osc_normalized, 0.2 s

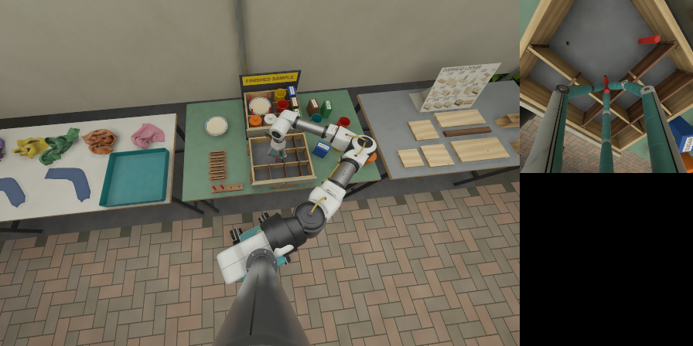R 441 -346 99, -1 -5 -100, -11 -99 5, 7, tips 0 -9 199, 8 5 199, -10 6 199. Base. Camera 45 -35 1082, 32 -15 -93, -44 -90 0

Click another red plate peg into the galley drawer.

[-0.002, 0.005, -0.021, 0.013, -0.005, 0.000, 0.96, 0.000, 0.000, 0.000, 0.000, 0.000, 0.000, 0.000, 0.000, 0.000, 0.000, 0.000, 0.000]
